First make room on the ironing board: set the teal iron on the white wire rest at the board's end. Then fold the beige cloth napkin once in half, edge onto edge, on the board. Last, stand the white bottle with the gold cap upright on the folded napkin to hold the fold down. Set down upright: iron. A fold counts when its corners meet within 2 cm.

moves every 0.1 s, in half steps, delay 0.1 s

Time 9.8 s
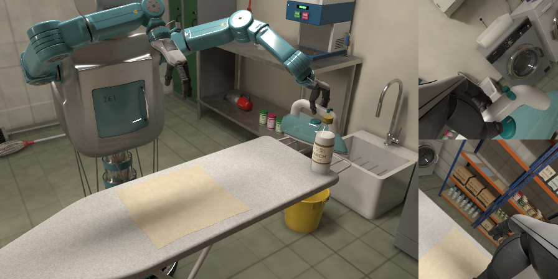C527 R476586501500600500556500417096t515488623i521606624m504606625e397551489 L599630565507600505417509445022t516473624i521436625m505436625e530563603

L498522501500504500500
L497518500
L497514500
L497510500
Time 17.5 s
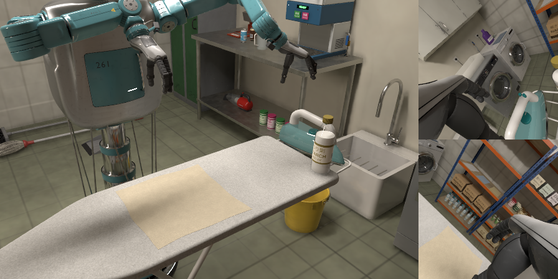C527 R462585500506600493560490421083t515499625i521595626m504597625e386548481 L577602569512599499401512498094t515508624i521398626m504399625e524533634

R466570494493498495500 L449532511500538497500
R468566496495496497500 L452528512499536498500e487592574
R471562496495496497500 L454528508500534500500e480630569
R471564496496498495500 L453530503500536500500e470664554
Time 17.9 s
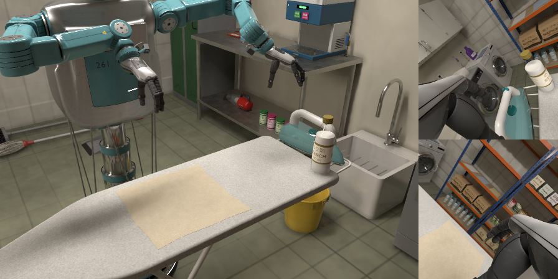C527 R455600499510599489561485422086t515496624i521597625m504597625e379557478 L566608572514599495404514525094t515508624i521398626m504399625e522547649

R468568496496498495500 L450532500500536497500e460650542
R465570496495496497500 L449530504500536497500
R464572494493496495500 L448530500500538497500
R464572494493496495500 L448532497500540497500
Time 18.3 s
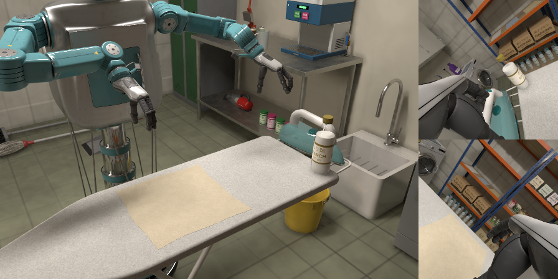C527 R449614498513598485563480425086t515496624i521597625m504597625e372565477 L556614572513599491414516549094t515508624i521398626m504399625e515576659

R465572496495496497500 L448532494500540497500
R466572497495496497500 L440534488499534498500
R465572496495496494500 L428542480496528498500
R464572494495498494500 L417550470495522497500
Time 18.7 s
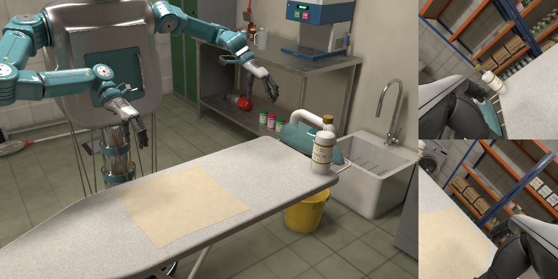C527 R442629497517597482564475427086t515496624i521597625m504597625e363575477 L544621570513598487430518569094t515508624i521398626m504399625e507584664

R465572496495498497500e464536510 L411552463495518497500
R468570496495496497500e468530509 L412550454495514497500
R468568496493496495500e467530510 L413550450495514497500
R468564496496496495500e471528512 L414550445493514498500
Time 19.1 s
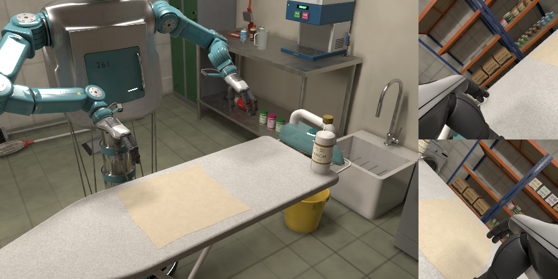C527 R435644496520595478565470430086t515496624i521597625m504597625e355582479 L526632561514597482440523577094t515508624i521398626m504399625e504592663

R472554495496498495500 L415548441493514498500
R479544497497498497500 L417548439495514497500
R483534499 L417548439495514497500
R489522499499498498500 L416548438495514497500
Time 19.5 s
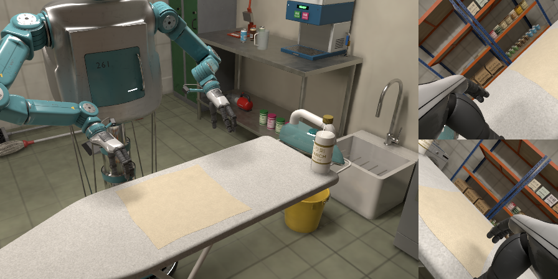C527 R429655495523594476565467432086t515496624i521597625m504597625e350588481 L508642549514596477449527581094t515508624i521398626m504399625e497608654

L414546439495514497500
L418546441493514498500
L424544444493512498500e451540458
L437536454496510498500
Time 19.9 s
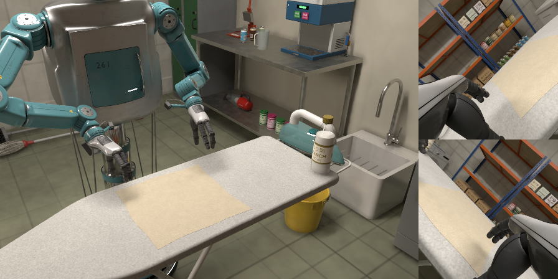C527 R428656495524594476565466433086t515496624i521597625m504597625e348589482 L491652536514595471458532585094t515508624i521398626m504399625e484621644

R500500500 L453526466496508498500
L473516481
L489508493
hold
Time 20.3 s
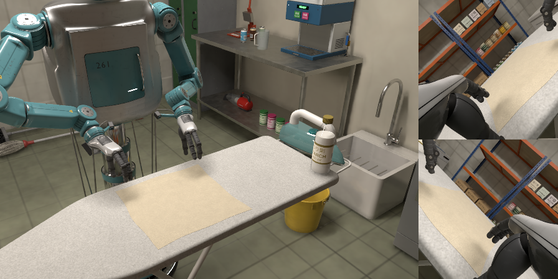C527 R428656495524594476565466433086t515496624i521597625m504597625e348589482 L482657529514594469462534586094t515508624i521398626m504399625e478626638

hold
R502516499 L501514502
R500530497 L500530500t500497501m500501500
R500542497e509516508 L500544500t500499500
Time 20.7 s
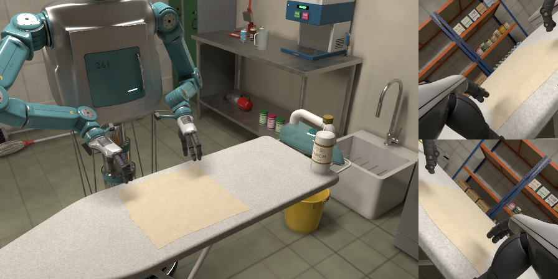C527 R429659494524594476565466433086t515496624i521597625m504597625e348590482 L482659529514594469462534586094t515508624i521398626m504399625e477626638

R499546498e512518508 L500546500t500497501
R499540498e509516508 L500540500t500492501i500504501m500503500
R499530498 L500528500t500502500i500501500m500499500
R500522500 L500520500m500499500
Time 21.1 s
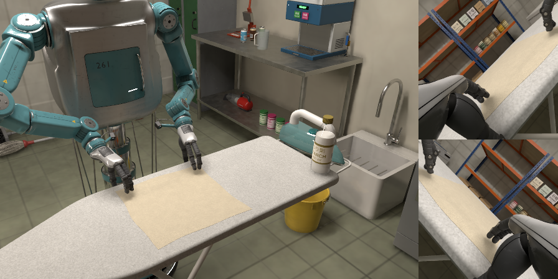C527 R428667494524594475565466433086t515496624i521597625m504597625e350593484 L482667529514594469462534586086t515502626i521401626m504401625e474627638

R500518503 L500518503i500498499
R492510509 L493512514
R486506520 L484508524
R479504528i500500501 L479504531
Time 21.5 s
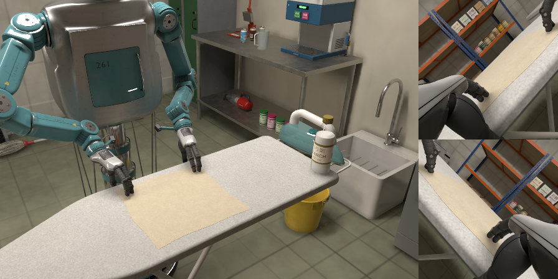C527 R428670495525594475565465433088t515496624i521598625m504600625e350595485 L481670531514594468462535586095t515507624i521397625m504397625e473627639

R476504531i500499501 L477504535
R476504533i500498501m500496501e495508507 L479504537i500503501m500504500
R477504532e497508505 L479504537
R477504532i500497501m500494501e495510507 L479504537i500504502m500505501
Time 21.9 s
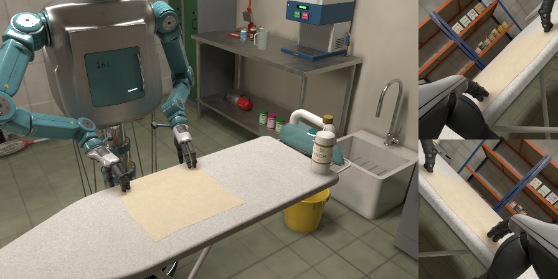C527 R424670501525594475565465433089t515496624i521599625m504601625e348597486 L477670537514594468462535585095t515507624i521397625m504397625e469626645

R477504532i500496500 L477504535
R476504531m500493500 L479504534i500505501m501505501
R479504525 L481504530i500505501m501506501e492488525
R486504517i500497501m501493500 L487504519i500505501
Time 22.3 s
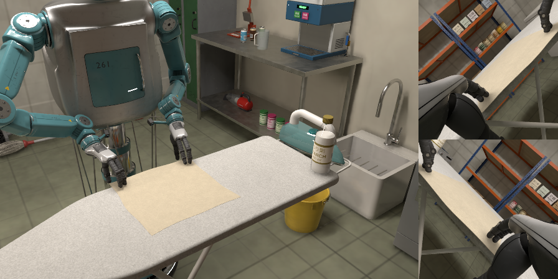C527 R420669507525594475565465433087t515496624i521597625m504599625e347600488 L473670544514594467462535585095t515507624i521398625m504397625e465624652

hold
Lm500505500
Rm500493500
Lm500505500
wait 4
R502492496493500495500t500504501i500499501m500497501 L503494497495500497500t500498501i500503501m500503501
R507484489486500486500t500510502i500496501m500496501 L508484491485500492500t500490502i500507502m500504501
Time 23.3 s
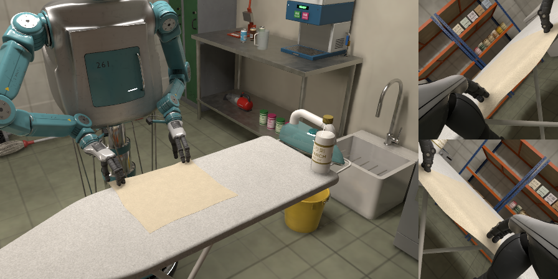C527 R419669508525593475565464433086t515496624i521597626m504598625e346600489 L471670545514594467462535585093t515507624i521399625m504399625e465623654

R511488485480500480500t500504500i500497499m500498500 L510486484478500490500t500496500i500504500m500503500
R511502485480500480500t500503500i500499499m500496500 L510498484477500491500i500501499m500504499
R512508487479500481500i500499499 L507506484477500491500m500504499
R508508488480500483500t500502500i500498500m500499500 L507508486478500490500t500500499i500501499
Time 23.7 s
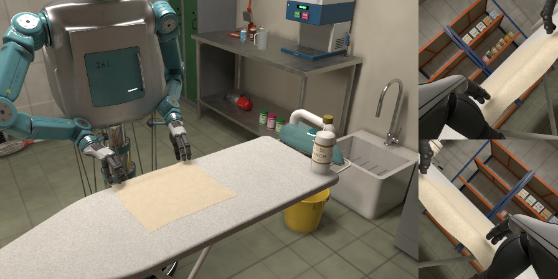C527 R421667505536586464560449438076t515503625i521593626m504593625e346603491 L473667542520587455464549580082t515501626i521405626m504404625e458623654

R505506493487500488500t500513500i500491501m500496500 L502508493t500497500i500503500e455502491
Rt499500500i500499500m500499500 L499504498496500498500t500492501i500505501m500503501e516500500
Rt500508500i500493500m500496500 Lt500499500i500501500m500500501e552500506
R502500499499500498500t500496500i500500499m500499500 L504500499497500500500t500497500i500502500m500502500e552500503
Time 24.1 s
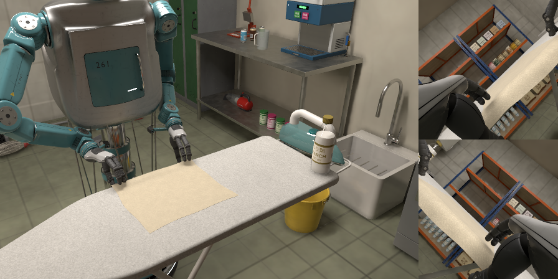C527 R422668503543579456555438444064t515510625i521588626m504589626e347606493 L474668540523581447467558574077t515499625i521407626m504407625e450623653

R503502495492500491500t500501500e493516514 L506502495490498495500t500487500i500509500m500505499e524502498
R505506493484500485500t500507499i500497500m500496499 L506506492482498491500t500498500i500503500m500504500e504504492
R504508492479500481500t500501499i500496500m500498499e498530528 L504508492478500490500t500500499i500501499e517506489
R505506493482500481500t501510499i500490500m500495500e505526525 L504506492478502490500t500498499i500502499m500503500e540506485
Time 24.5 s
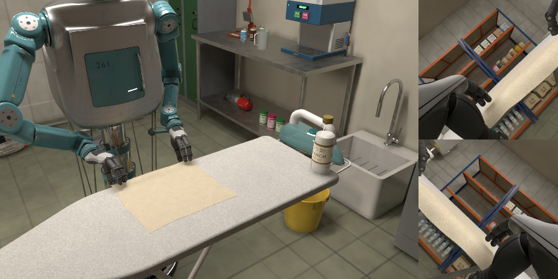C527 R423669502547574451551432447062t515510625i521587625m504587625e347609495 L475669539527577442468564570063t516491625i521414626m505411625e456624653

R505504493490500488500t500499500i500499500m500500501 L505504490479500491500t500501499i500501500
R506498492496500495500t500499500i500499500m500498500 L504502492482500494500t500496500i500504500m500505500
R503496495t500497500m500497500 L504498492489502496500t500492500i500506500m500503500
R500496497t500502500i500497500 L506496492t500483499i500512500m500505500
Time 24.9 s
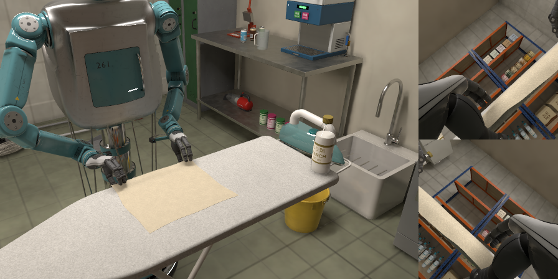C527 R425669500553564445545423454054t515514624i521581625m504584625e348612498 L476669537531566431473575560062t515492624i521414625m505415625e463625649

R500496500t499500500i500499500m500499500 Lt500497500i500503500
R498496501t500508500i500495500m500498500 L502496499t500495500i500505500m500505500
R497496503t500502500i500497500m500497500 L500496503t500503500i500499500
Rt500504500i500495500m500495500 L498496504t500499500i500503500
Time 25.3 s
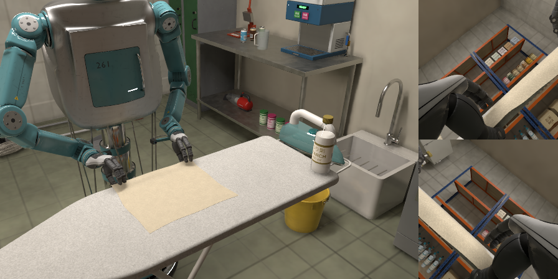C527 R425668500553564445545424454050t515515624i521579625m504581625e347612498 L477669535531564430474577559046t515482624i521422625m505420625e465625648

R497498503t500503500i500496500m500495500 L498496504i500501500
R497496503t500504500i500495500m500495500 L498496504t500493499i500505499m500502499
R497496503t500504500m500495500 L498496504t500498500i500503500m499502500
R497498503t500504500i500495500m500495500 L498498504t500496500i500504500m499504500
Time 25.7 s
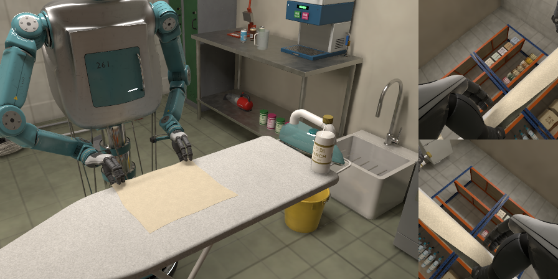C527 R424667501553564445545424454040t515520624i521573625m505575625e347611498 L477668536531564430474577559041t515480624i521425625m505422625e465625650

R497498503t500504500m500495500 L497498503i500503501m500504501
R497496503t500507498i500495499m500498499 L497496503t500497500i500504500m500504500
R497496503t501518495i500488497m500494498 L498496504t500497500i500504500m500505500
R497496503t500503500i500496500m500496500 L498496504t500497500i500505500m500505500
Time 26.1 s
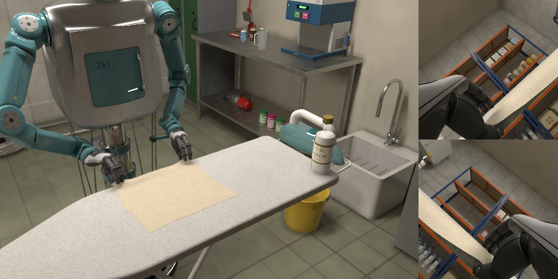C527 R423667501553564445545424454029t515525624i521568625m505569625e346611498 L476667537531564430474577559033t516477624i521430626m504427625e464624650

R498498504 L498496504t499497500i500504500m500505500
R497498503t499496502i500500501m500497501 L498496504t499497500i500505500m500505500
R497496503t500500501m500496500 L498498504t500497500m500505500
R497496503t500502500i500496500m500496500e491502505 L500496503t500496500i500505500m500505500
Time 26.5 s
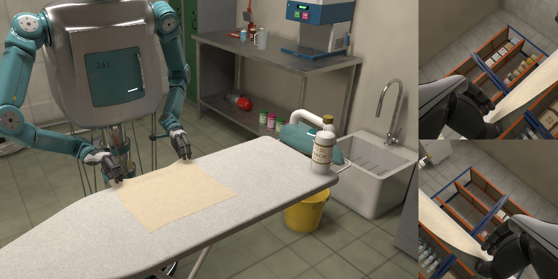C527 R423666502553564445545424454020t515529624i521563625m505565625e346611498 L476666538531564430474576559024t515473624i521435625m504433625e464624651

R500496503t500504500m500496500 L498496504t500496500m500505500
R500496503i500497500m499496500 L498496504t500496500i500505500m500505500
R497496503t500503500i500497500m499496500 L498496504t500496500m500505500
Rt500503500i500496500m500496500 Lt500496500i500506500m500505500
